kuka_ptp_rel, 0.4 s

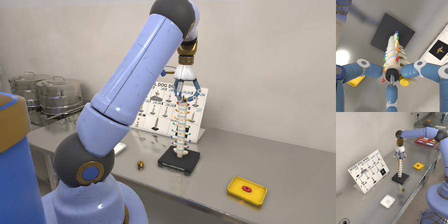R joints 55 34 52 80 -26 79 16, 525 -182 279, 0 0 -100, 95 -32 0, 30, tips 0 -24 132, 20 12 132, -20 11 132. Torso joints 531. Base. Camera -270 -190 525, 93 8 -35, 10 -99 4

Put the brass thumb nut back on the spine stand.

PTP_REL {A1 -0.22, A2 -0.29, A3 0.03, A4 -1.22, A5 0.32, A6 1.29, A7 -0.34}
GRIP(30.1)
